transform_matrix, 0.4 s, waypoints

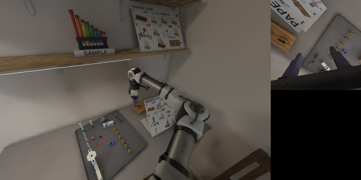R 787 -3 272, -1 -3 -100, -100 8 1, 72. Base. Head 0 31. Camera 260 0 699, 85 0 -52, 0 -100 0
matrix: -0.081 -0.997 -0.011 0.787 -0.996 0.081 -0.032 -0.003 0.033 0.008 -0.999 0.272; gripper: 0.072
base: 0.000 0.000 0.000
head: -0.002 0.548

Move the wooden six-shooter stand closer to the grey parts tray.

matrix: 0.214 -0.972 0.102 0.872 -0.886 -0.237 -0.399 -0.017 0.412 -0.005 -0.911 0.181; gripper: 0.056
head: 0.001 0.546
